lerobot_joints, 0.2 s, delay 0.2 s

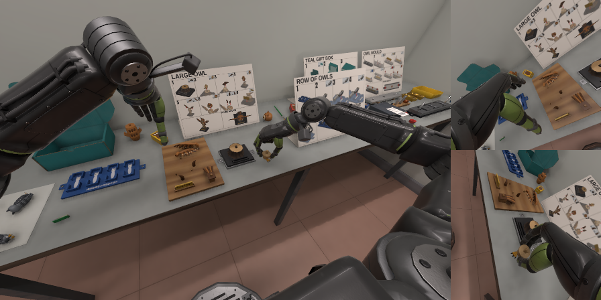R joints 78 80 -78 106 103 -57 -24, 447 -336 83, -1 0 -100, 69 72 -1, 25, tips 15 25 124, 24 65 126, 6 66 125, -10 41 57, -22 41 51. L joints 95 13 -65 95 59 -108 71, 497 -8 253, 0 0 -100, -100 0 0, 96, tips 15 12 123, 21 -106 124, 4 -106 125, -13 -107 122, -28 -104 102. Torso joints 329. Base. Camera 99 -33 503, 68 -27 -68, -37 -93 0
{"right_j1.pos": 78.1, "right_j2.pos": 80.1, "right_j3.pos": -77.8, "right_j4.pos": 106.0, "right_j5.pos": 102.6, "right_j6.pos": -57.2, "right_j7.pos": -24.5, "right_grip.pos": 26, "right_thumb_x.pos": 15.5, "right_thumb_y.pos": 25.3, "right_thumb_z.pos": 124.4, "right_index_x.pos": 24.1, "right_index_y.pos": 64.6, "right_index_z.pos": 125.7, "right_middle_x.pos": 5.8, "right_middle_y.pos": 65.9, "right_middle_z.pos": 125.1, "right_ring_x.pos": -9.7, "right_ring_y.pos": 41.4, "right_ring_z.pos": 56.9, "right_little_x.pos": -21.9, "right_little_y.pos": 41.4, "right_little_z.pos": 50.9, "left_j1.pos": 94.8, "left_j2.pos": 12.6, "left_j3.pos": -65.0, "left_j4.pos": 95.5, "left_j5.pos": 58.8, "left_j6.pos": -107.6, "left_j7.pos": 71.0, "left_grip.pos": 100, "left_thumb_x.pos": 15.0, "left_thumb_y.pos": 12.0, "left_thumb_z.pos": 123.1, "left_index_x.pos": 21.1, "left_index_y.pos": -105.6, "left_index_z.pos": 124.2, "left_middle_x.pos": 4.0, "left_middle_y.pos": -106.2, "left_middle_z.pos": 125.3, "left_ring_x.pos": -12.6, "left_ring_y.pos": -106.9, "left_ring_z.pos": 121.5, "left_little_x.pos": -28.1, "left_little_y.pos": -104.4, "left_little_z.pos": 102.2, "t1.pos": 329.0, "forward.pos": 0.0, "left.pos": 0.0, "turn_left.pos": 0.0}

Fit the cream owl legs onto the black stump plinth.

{"right_j1.pos": 77.9, "right_j2.pos": 80.1, "right_j3.pos": -77.7, "right_j4.pos": 105.8, "right_j5.pos": 102.7, "right_j6.pos": -57.2, "right_j7.pos": -24.6, "right_grip.pos": 11, "right_thumb_x.pos": 16.4, "right_thumb_y.pos": 35.7, "right_thumb_z.pos": 121.8, "right_index_x.pos": 23.1, "right_index_y.pos": 58.6, "right_index_z.pos": 123.7, "right_middle_x.pos": 5.6, "right_middle_y.pos": 61.5, "right_middle_z.pos": 123.6, "right_ring_x.pos": -10.7, "right_ring_y.pos": 42.4, "right_ring_z.pos": 55.9, "right_little_x.pos": -21.5, "right_little_y.pos": 41.1, "right_little_z.pos": 51.3, "left_j1.pos": 94.8, "left_j2.pos": 12.5, "left_j3.pos": -65.0, "left_j4.pos": 95.4, "left_j5.pos": 58.8, "left_j6.pos": -107.6, "left_j7.pos": 70.9, "left_grip.pos": 100, "left_thumb_x.pos": 15.0, "left_thumb_y.pos": 12.0, "left_thumb_z.pos": 123.1, "left_index_x.pos": 21.1, "left_index_y.pos": -105.6, "left_index_z.pos": 124.2, "left_middle_x.pos": 4.0, "left_middle_y.pos": -106.2, "left_middle_z.pos": 125.3, "left_ring_x.pos": -12.6, "left_ring_y.pos": -106.9, "left_ring_z.pos": 121.5, "left_little_x.pos": -28.1, "left_little_y.pos": -104.4, "left_little_z.pos": 102.2, "t1.pos": 329.2, "forward.pos": 0.5, "left.pos": -0.6, "turn_left.pos": -0.2}
